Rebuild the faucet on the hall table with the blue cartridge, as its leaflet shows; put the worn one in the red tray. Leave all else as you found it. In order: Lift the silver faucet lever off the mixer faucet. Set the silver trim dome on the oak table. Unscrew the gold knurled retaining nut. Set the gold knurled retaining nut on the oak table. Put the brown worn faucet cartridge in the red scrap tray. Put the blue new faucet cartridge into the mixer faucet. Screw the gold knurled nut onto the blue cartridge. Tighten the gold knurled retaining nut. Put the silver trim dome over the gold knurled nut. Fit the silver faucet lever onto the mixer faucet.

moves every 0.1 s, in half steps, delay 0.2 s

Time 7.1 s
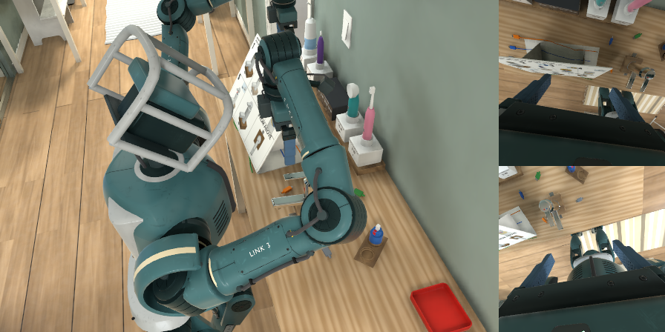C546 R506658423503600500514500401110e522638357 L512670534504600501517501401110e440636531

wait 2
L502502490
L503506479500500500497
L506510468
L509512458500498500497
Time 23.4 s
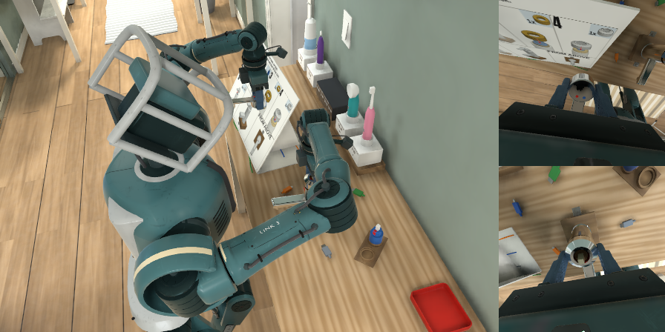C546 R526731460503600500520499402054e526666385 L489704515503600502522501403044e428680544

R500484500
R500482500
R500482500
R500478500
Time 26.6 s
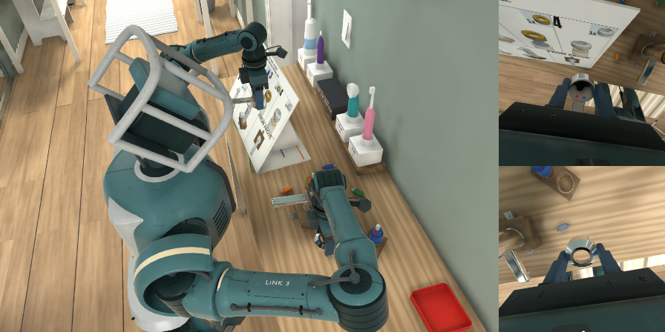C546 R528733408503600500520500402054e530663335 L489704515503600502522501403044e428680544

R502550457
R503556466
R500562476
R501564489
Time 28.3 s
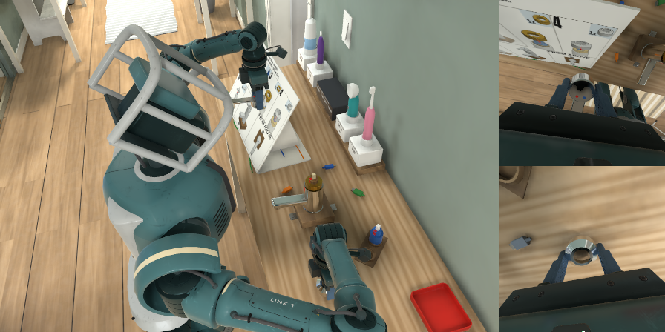C546 R528762396503600500520500402054e529678326 L489704515503600502522501403044e428680544

R500504500
R500504500
hold
R500504500
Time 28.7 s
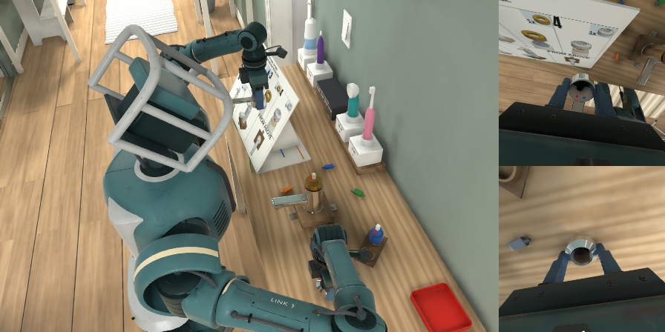C546 R529763396503600500520500402054e529679326 L489704515503600502522501403044e428680544

hold
R498504499
R498504499
hold
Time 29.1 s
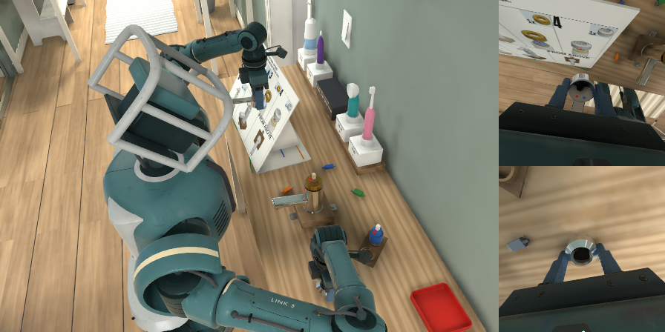C546 R529763396503600500520500402054e529679326 L489704515503600502522501403044e428680544

R500500500
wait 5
R500500500500500500514
hold
hold
hold
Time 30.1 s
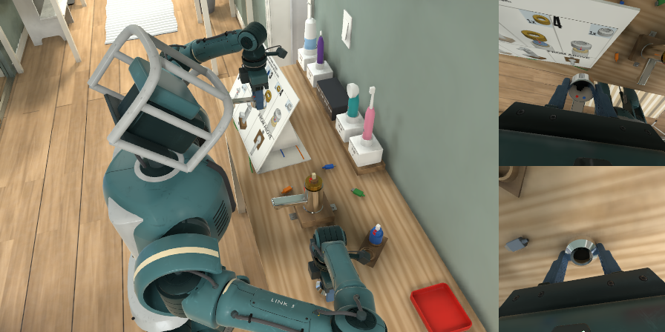C546 R528764396503600500520500402057e529679326 L489704515503600502522501403044e428680544

hold
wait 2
R500494500
R500486500
R500478500
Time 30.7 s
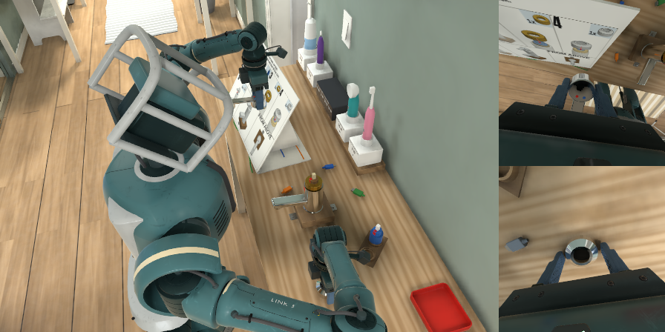C546 R528764396503600500520499402068e529679326 L489704515503600502522501403044e428680544

R500470500
R500458500
R500452500
R500468500
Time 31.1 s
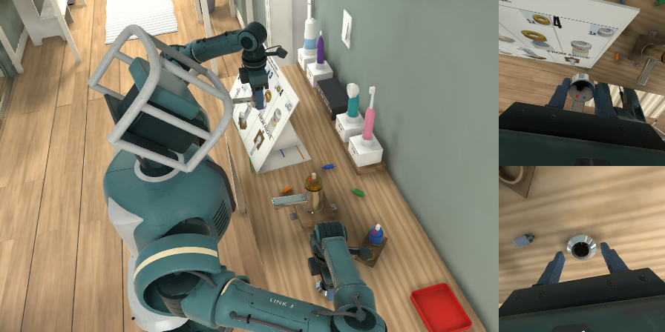C546 R528758396503600500520500402068e528677325 L489704515503600502522501403044e428680544

hold
hold
hold
R500490504
R500480509
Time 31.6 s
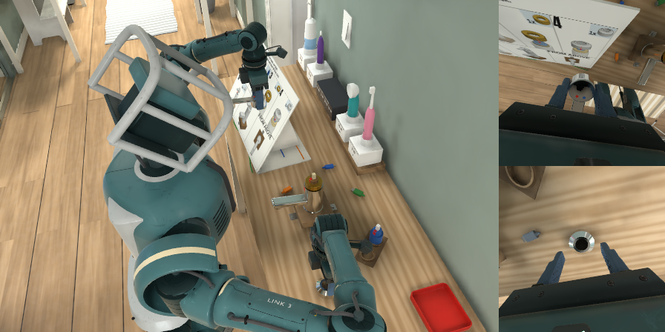C546 R528753396503600500520500402068e528674324 L489704515503600502522501403044e428680544

R500468515
R500458520
R500446529
R501438536
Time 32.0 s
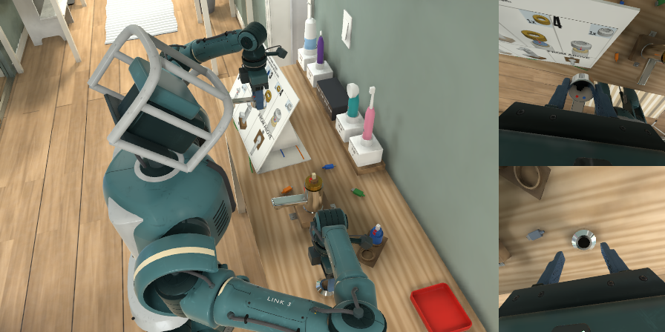C546 R528749398503600500520500402068e528672325 L489704515503600502522501403044e428680544

R501440545
R500446551e508468550
R497456558e509472557
R498460565e509480562
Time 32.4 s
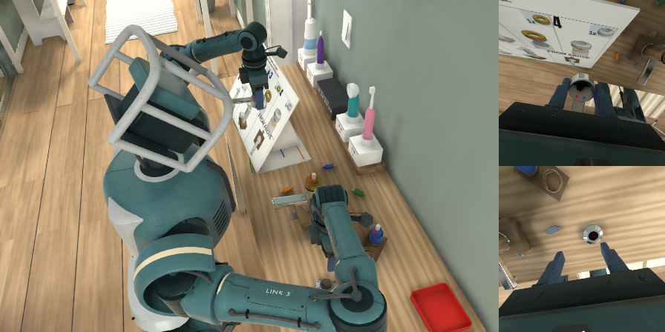C546 R529736405503600500520500402068e529666331 L489704515503600502522501403044e428680544

R499466568e506482567
R497470567
R496470571
R497472572
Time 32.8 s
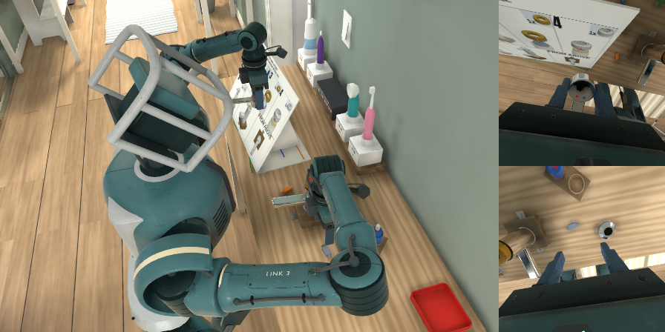C546 R528728419503600500520499402068e531661344 L489704515503600502522501403044e428680544

R500472571
R498474570
R497476572
R497480573
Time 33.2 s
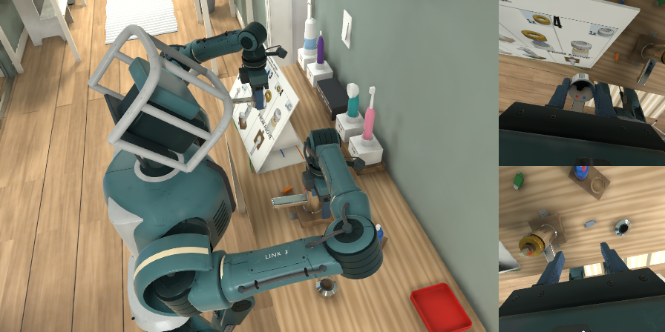C546 R528722434503600500520499402068e531659358 L489704515503600502522501403044e428680544

R496488575
R496498575
R496520565
R498538552
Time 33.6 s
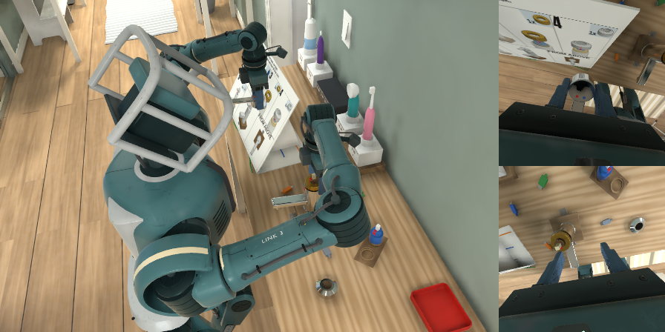C546 R527717449503600500520499402068e528658374 L489704515503600502522501403044e428680544

R500550529
R500550509
R500542500
R500528500
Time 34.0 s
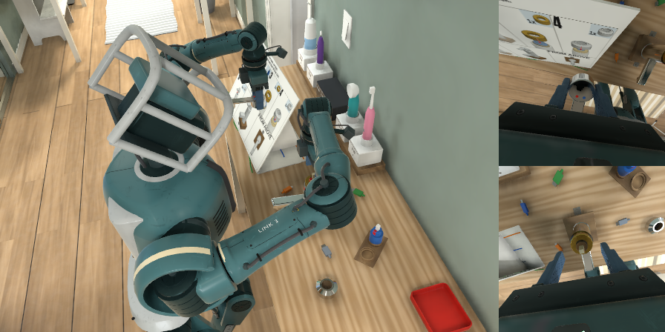C546 R526722460503600500520499402068e525663385 L489704515503600502522501403044e428680544

R500514500
hold
R500500500500502500500
hold
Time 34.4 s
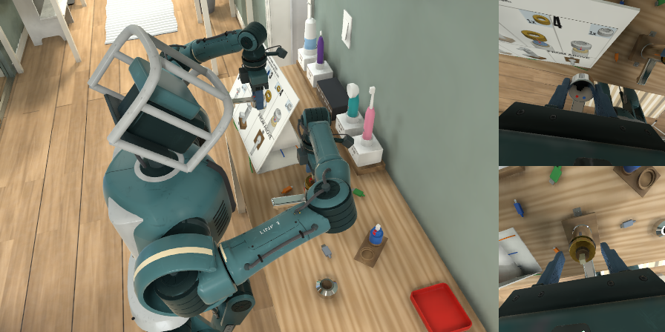C546 R527730461503600500520499402068e526667385 L489704515503600502522501403044e428680544

hold
R501506498500500500492
R499512497
R499514497500498500500
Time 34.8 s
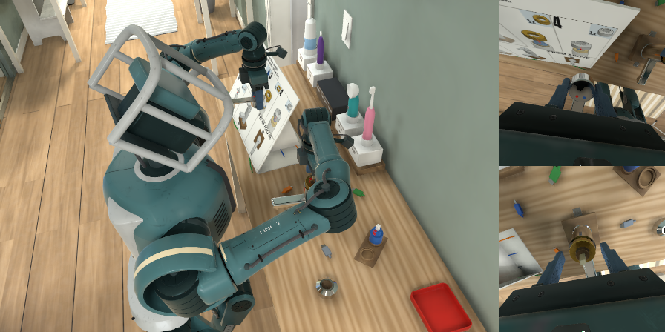C546 R527730461503600500519499402068e526667385 L489704515503600502522501403044e428680544

R498512499
hold
hold
R500500500500500500460
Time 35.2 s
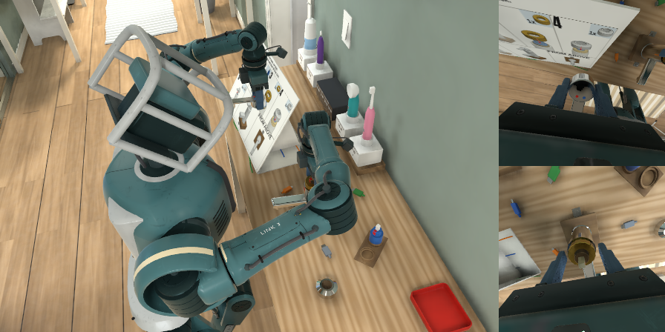C546 R526733460503600500520499402060e526668385 L489704515503600502522501403044e428680544

R500500500500500500460
R500500500500500500460
R500500500500500500460
R500500500500500500490
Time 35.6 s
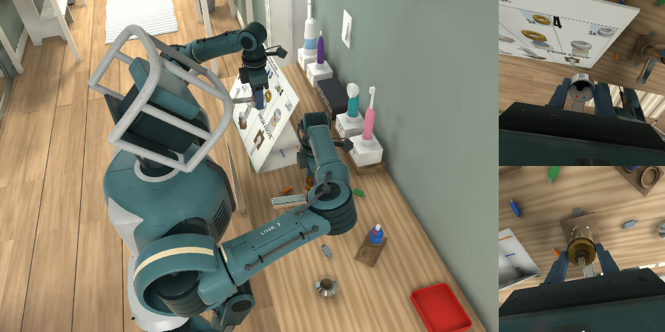C546 R526733460503600500520499402048e526668385 L489704515503600502522501403044e428680544

R500500500500500500490
R500500500500500500490
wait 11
R500500500500492500500
R500500500500476500500
R500500500500464500500
R500500500500460500500
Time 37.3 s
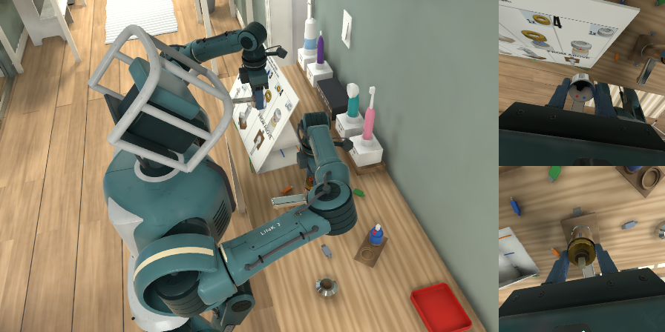C546 R526733460503600500523499403048e526668385 L489704515503600502522501403044e428680544

R500500500500460500500
R500500500500460500500
R500500500500460500500
R500500500500460500500
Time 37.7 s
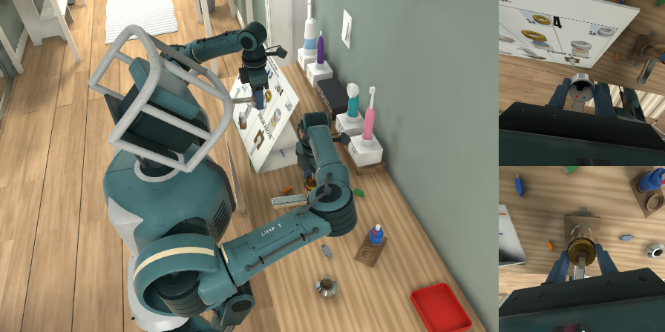C546 R526733460503600501550499414048e526669385 L489704515503600502522501403044e428680544

R500500500500462500500
R500500500500462500500
R500500500500462500500
R500500500500460500500
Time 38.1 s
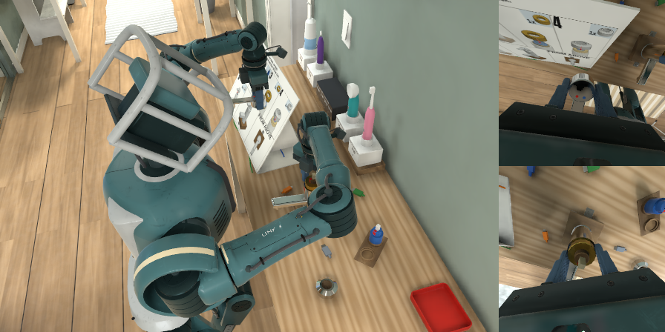C546 R526733460503600502573499432048e526670385 L489704515503600502522501403044e428680544

R500500500500470500500
R500500500500486500500
hold
hold
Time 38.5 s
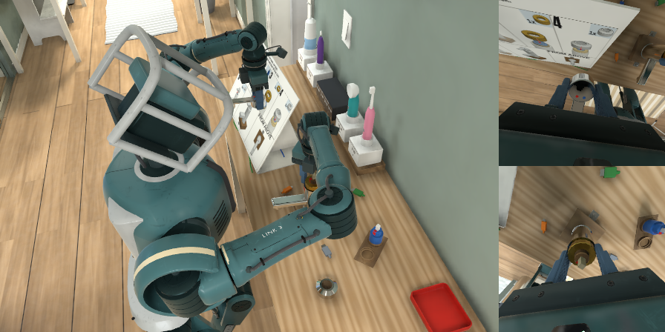C546 R526733460502600502587499451048e527671385 L489704515503600502522501403044e428680544

R500500500500500500524
hold
hold
hold
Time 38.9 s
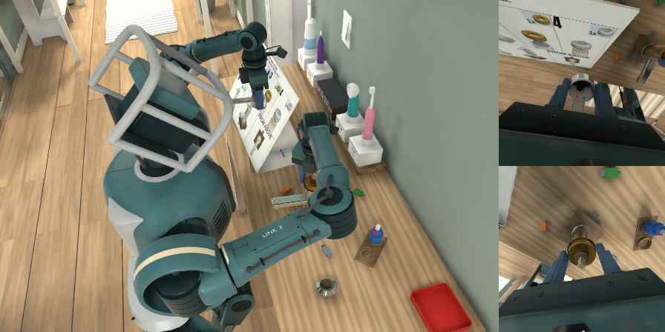C546 R526733460502600502588500452058e527671385 L489704515503600502522501403044e428680544

hold
hold
R500500500500526500500
R500500500500574500500
R500500500500610500500
